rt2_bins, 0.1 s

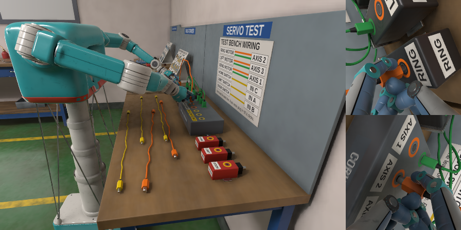R 573 46 912, 67 46 -58, 72 -19 67, 0, tips 0 26 79, 23 0 128, 0 15 124, 15 0 93. L 536 428 904, 71 -35 -62, -71 -38 -60, 0, tips 0 -26 79, 20 0 127, 0 -19 125, 15 0 93. Base. Camera 426 -950 1256, 5 92 -39, 100 -5 0

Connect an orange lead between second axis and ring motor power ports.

0 128 128 128 128 128 128 255 128 128 128 128 128 128 128 128 128 128 128 128 128 128 128 128 128 128 255 128 128 128 128 128 128 128 128 128 128 128 128 128 128 128
